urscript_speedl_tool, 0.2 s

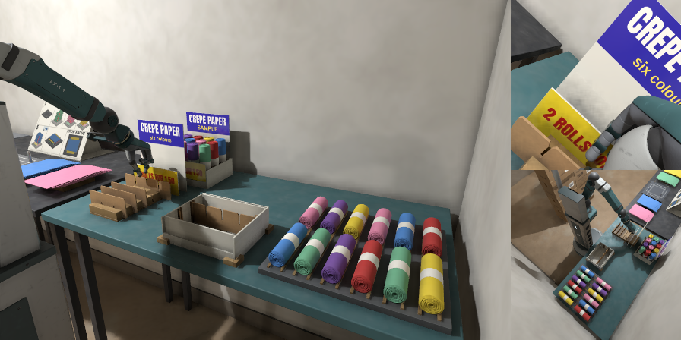R -381 356 1033, 4 100 8, 46 -9 88, 3, tips 15 33 124, 16 60 125, 6 44 75. Base. Camera 432, 0 32 95, 100 0 0

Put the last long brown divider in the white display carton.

speedl(in_tool([0.003, -0.001, 0.024, -0.03, 0.01, 0.01]), a=5)
rq_move(247)
set_thumb([0.000, 0.000, 0.000])
set_index([0.000, 0.000, 0.000])
set_middle([0.000, 0.000, 0.000])
set_base([0.000, 0.000, 0.00])
